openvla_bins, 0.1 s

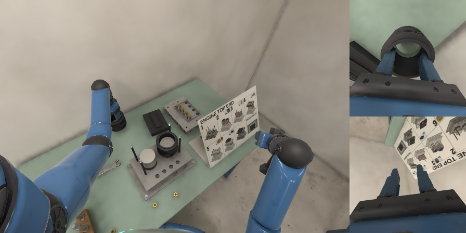R 344 80 638, 20 -5 98, -95 -24 18, 40. L -339 5 935, -1 61 79, -91 -34 25, 53. Base. Camera 880, 0 -62 -79

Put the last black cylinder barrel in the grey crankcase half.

128 128 128 128 128 128 108 127 119 117 135 126 130 195 128 128 128
